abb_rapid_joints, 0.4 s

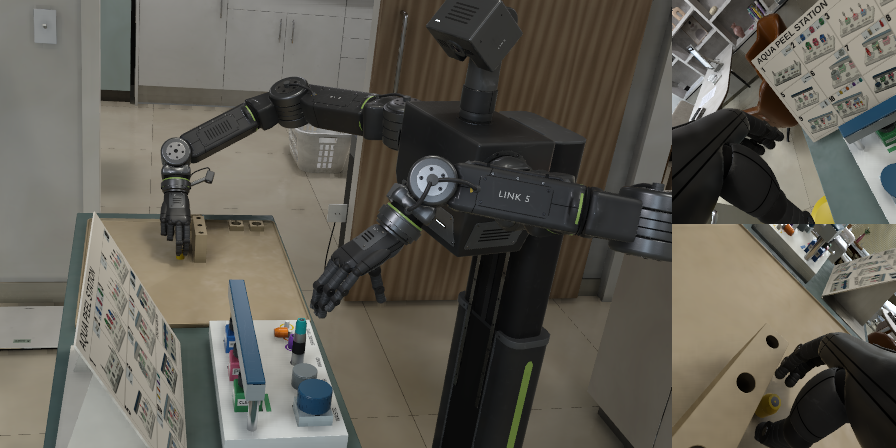R joints 83 66 -109 71 137 -60 -93, 493 -390 36, 0 0 -100, 21 98 0, 43, tips 12 11 105, 20 67 105, 6 67 105, -8 33 55, -18 33 50. L joints -2 105 15 123 86 -62 42, 453 343 290, 0 0 -100, -100 0 0, 81, tips 13 10 103, 18 -89 104, 3 -90 105, -11 -90 102, -24 -88 86. Torso joints 783. Base. Camera 941 1240 836, -42 -82 -39, -91 41 11
T_ROB_R: MoveAbsJ [83.0,66.0,-109.4,71.4,137.5,-60.3,-93.5], vmax, fine, tool0;
T_ROB_R: g_MoveTo 43.0;
T_ROB_R: Set_thumb [12.4,11.3,104.8];
T_ROB_R: Set_index [20.2,66.8,105.3];
T_ROB_R: Set_middle [5.6,67.2,105.3];
T_ROB_R: Set_ring [-8.0,33.4,55.4];
T_ROB_R: Set_little [-17.7,32.6,50.0];
T_ROB_L: MoveAbsJ [-2.5,105.5,14.6,123.3,86.0,-61.9,41.6], vmax, fine, tool0;
T_ROB_L: g_MoveTo 80.6;
T_ROB_L: Set_thumb [12.6,10.3,103.3];
T_ROB_L: Set_index [17.7,-89.0,104.3];
T_ROB_L: Set_middle [3.3,-89.5,105.3];
T_ROB_L: Set_ring [-10.6,-90.1,102.1];
T_ROB_L: Set_little [-23.7,-87.9,85.7];
Set_torso [783.3];
Set_base [0.0,0.0,0.0];

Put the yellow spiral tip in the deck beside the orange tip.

T_ROB_R: MoveAbsJ [80.5,65.0,-108.8,69.7,138.3,-59.3,-95.4], vmax, fine, tool0;
T_ROB_R: g_MoveTo 42.7;
T_ROB_R: Set_thumb [12.5,11.1,104.8];
T_ROB_R: Set_middle [5.7,67.4,105.4];
T_ROB_R: Set_ring [-8.0,33.4,55.5];
T_ROB_R: Set_little [-18.1,33.2,49.2];
T_ROB_L: MoveAbsJ [-2.4,105.4,14.6,123.3,85.9,-62.0,41.6], vmax, fine, tool0;
Set_base [0.1,0.1,0.0];
